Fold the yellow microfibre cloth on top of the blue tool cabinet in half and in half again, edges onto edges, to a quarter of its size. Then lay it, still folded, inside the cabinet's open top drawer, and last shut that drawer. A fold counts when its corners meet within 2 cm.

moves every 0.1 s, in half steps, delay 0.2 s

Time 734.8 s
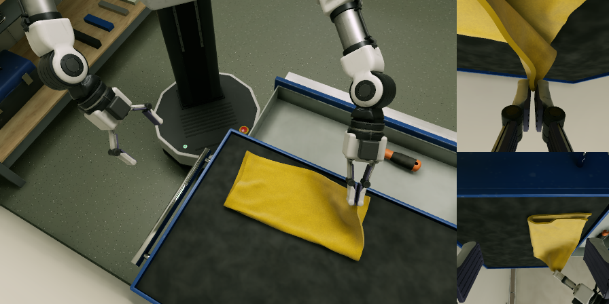C561 R448661347551583476543500590096e402569421 L555673317489565425599500485004e541616432

L492492502497500501500
L497496505
hold
hold
hold
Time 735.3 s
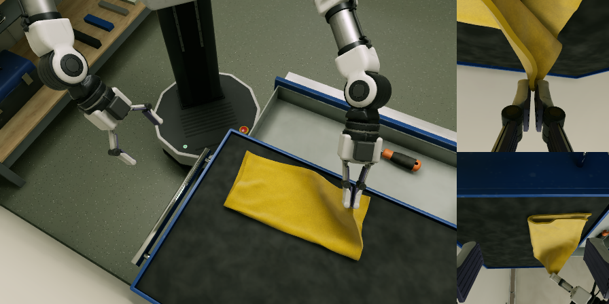C561 R448661347551583476543500590096e402569421 L553671315489564424599500485004e540617432

hold
hold
hold
L500498507
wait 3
R517506507500500500495
R538514510503498499485
R560524516
R572528518504498498490
R578532521504498498500
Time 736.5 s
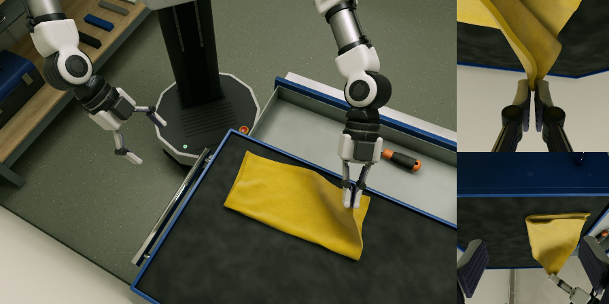C561 R451663347551583477543499590082e406569421 L553671316489564424599500485004e540617432

R579532520505496496489
R577530519505496496500
R577532519505496496490
R576534516504498498500
R577536514506498497491
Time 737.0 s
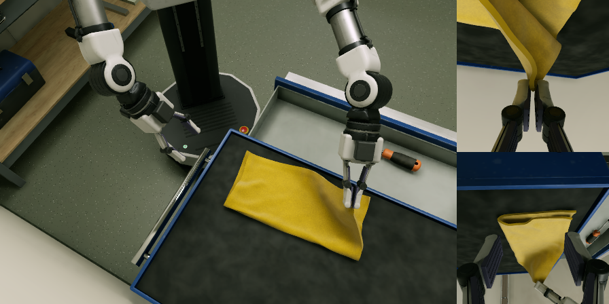C561 R470671351553583481541495591062e423575420 L553671315489564424599500485004e540617432

R576536511506496497500
R576536509505496496491
R575536506505496496500
R570534506505496496495
R556528507505498496500
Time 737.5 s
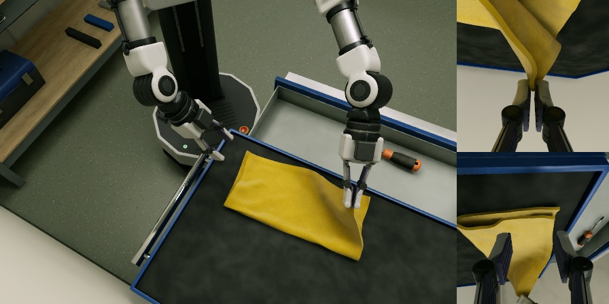C561 R489680354554583487538490592039e439584420 L553671316489564424599500485004e540617432

R538520506
R519508504
hold
hold
hold
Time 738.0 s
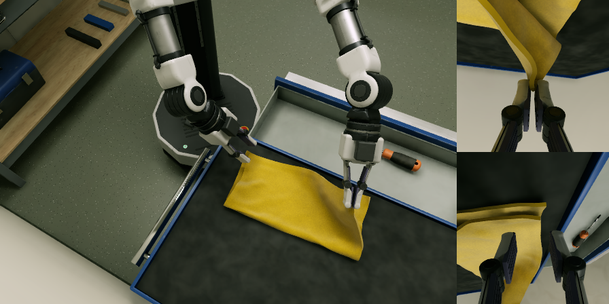C561 R502686355556582490537486592034e446593419 L554671315489564424599500485004e540616432

hold
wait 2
R496500502
R495500501
hold
hold
